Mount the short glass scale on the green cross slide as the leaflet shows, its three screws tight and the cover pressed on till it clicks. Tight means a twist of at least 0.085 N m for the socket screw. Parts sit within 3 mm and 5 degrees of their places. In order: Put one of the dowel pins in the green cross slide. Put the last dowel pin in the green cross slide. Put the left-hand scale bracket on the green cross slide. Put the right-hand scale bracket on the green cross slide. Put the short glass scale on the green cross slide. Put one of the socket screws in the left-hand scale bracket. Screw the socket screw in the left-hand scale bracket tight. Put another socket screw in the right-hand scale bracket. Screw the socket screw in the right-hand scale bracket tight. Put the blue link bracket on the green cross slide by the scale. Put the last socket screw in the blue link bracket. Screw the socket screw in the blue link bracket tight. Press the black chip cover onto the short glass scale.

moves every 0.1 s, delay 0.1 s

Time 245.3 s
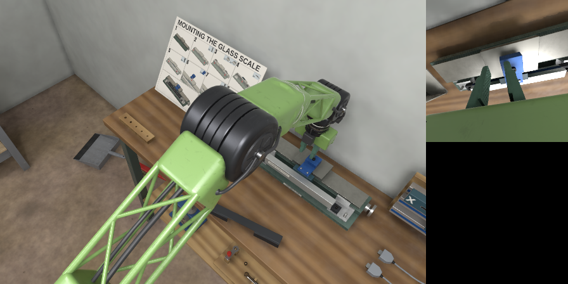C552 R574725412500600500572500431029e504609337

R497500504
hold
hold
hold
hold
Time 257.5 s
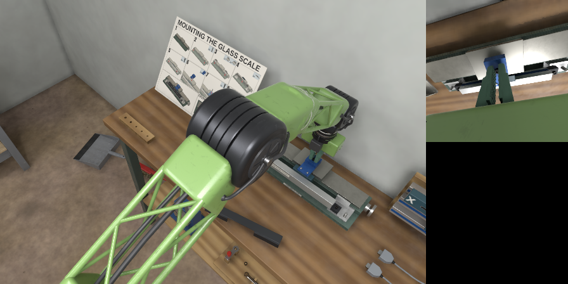C552 R578726406500600500575500433008e507606333

R501499499500523500500
R501499499500521500500
R500499500500513500500
R500499500
hold
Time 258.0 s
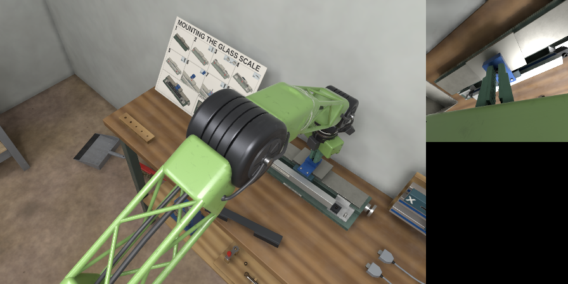C552 R578726405500600500548500412008e507607333

hold
R501499499500510500500
R501499499500520500500
R500499499500523500500
R500499499500522500500
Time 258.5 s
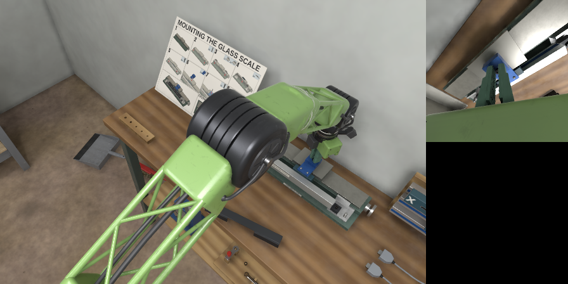C552 R579725405500600500531500405008e507607333

R500499499500514501500
hold
hold
R500499499500500499515
R500499499500500499510
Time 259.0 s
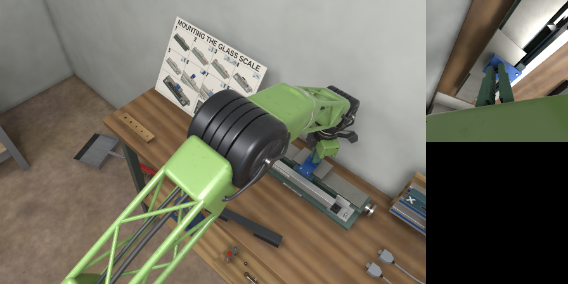C552 R579725405500600500514500401008e507607333

hold
hold
R500499500
R500490501
R499481500500500500527
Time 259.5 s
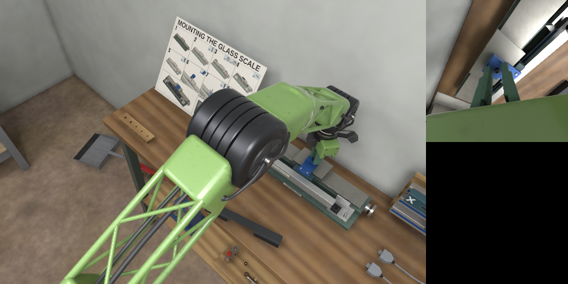C552 R579725405500600500514500401018e507606333

R494484495500501500500
R489493488500503501500
R480502477500508501500
R471506466500513500500
R466507460500514500500
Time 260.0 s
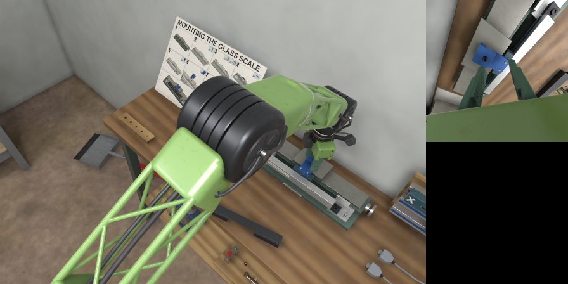C552 R572721397500600500505500400045e504597329

R466509459500514500500
R466510458500514500500
R465510457500513501500
R465510457499513501500
R466509458499514501500
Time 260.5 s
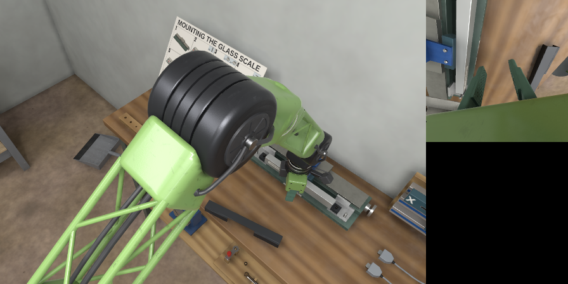C552 R553726374500600501479501402045e498579320

R466508460499514500500
R467510462499514500500
R470511468500513501500
R476512473500511501500
R486513485
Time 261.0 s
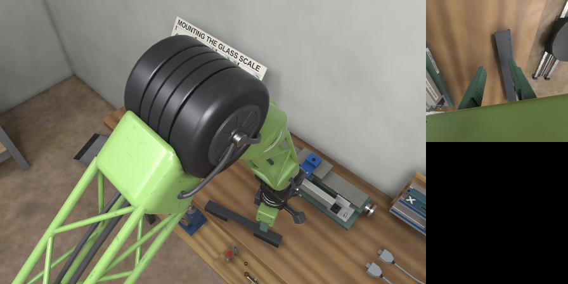C552 R536731354500600501455501411045e493569314

R495512496499502500500
R499509500
hold
hold
hold
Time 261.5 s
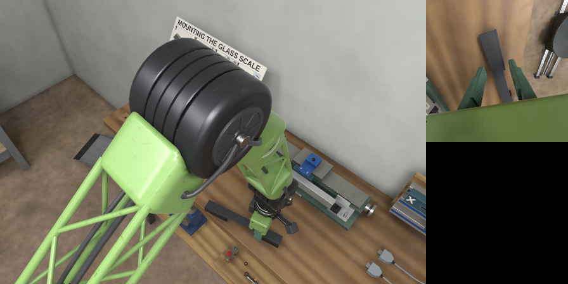C552 R533736351500600500452500412045e494570314

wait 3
R500501500
hold
R500501500
hold
hold
R499506501
R499511501
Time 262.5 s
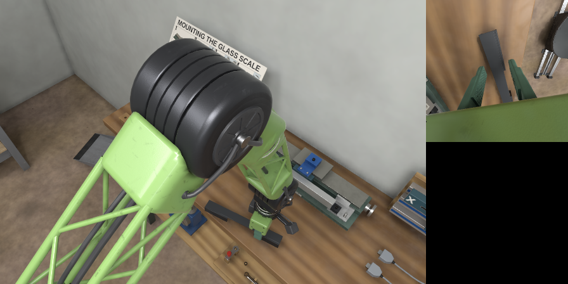C552 R533736351500600500452500412045e494570314

R499514501
R498512501
R499510500
R500508500
hold
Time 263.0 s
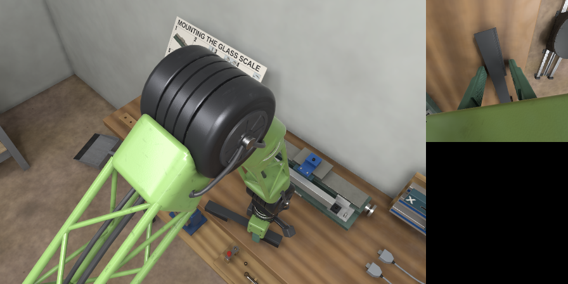C552 R532742352500600500452500412045e496575317

hold
R500500500500499500460
R500500500500499500460
R500500500500500500460
R500500500500500500464
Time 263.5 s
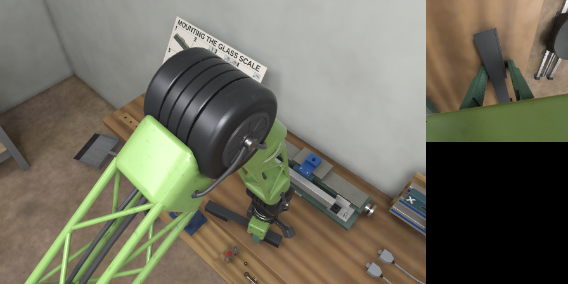C552 R532743351500600500452500412036e497576318

R500500500
hold
R500499500
R500494500
R499487500
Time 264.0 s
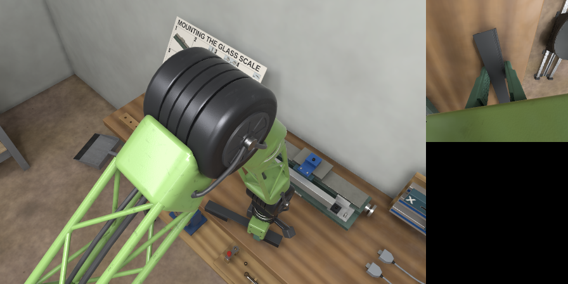C552 R532743351500600500452500412029e497576318

R499479500
R500475500
R501477500
R501483500
R501491500
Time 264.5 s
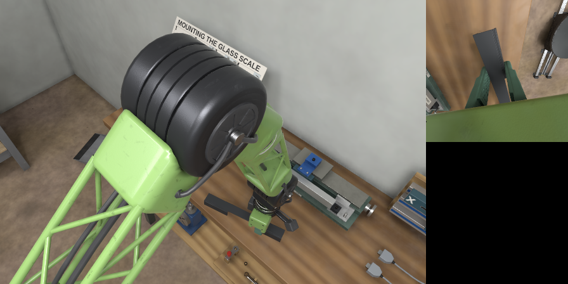C552 R533731351500600500452500412029e492567313

R500497500
hold
hold
R502498505501495500500
R505496511501487500500
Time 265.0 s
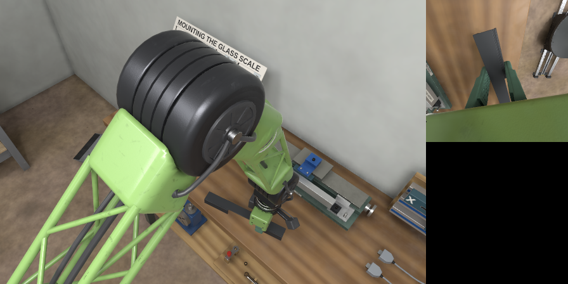C552 R533730352500600500453500412029e492567313

R507497516500477500500
R508497518500468500500
R509498520500464500500
R511497522500464500500
R511498523500464500500
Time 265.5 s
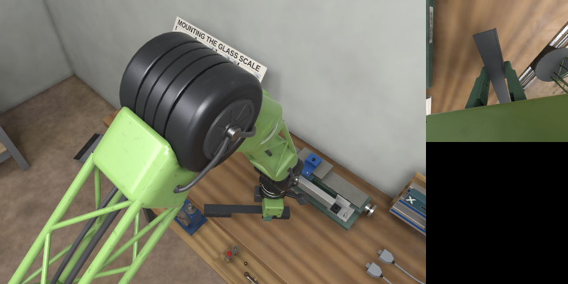C552 R537729361500600500505500400029e492569316

R510498522500464500500
R510498522500463500500
R510498522500463500500
R511498523501464500500
R511498523501464500500
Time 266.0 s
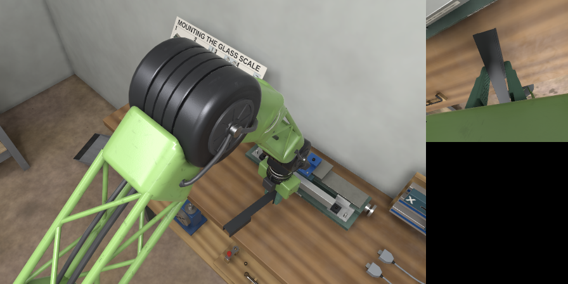C552 R543728374500600500568500427029e492574321

R511498523500463499500
R511497523500463499500
R511497523500464500500
R512498523500464500500
R511498523500463500500
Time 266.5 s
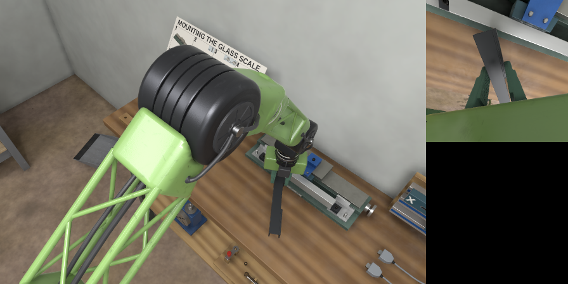C552 R549726387500600500599500488029e493581326

R510497523501463500500
R510498522501464500500
R509498520500464499500
R508498518500466499500
R507500515500472499500
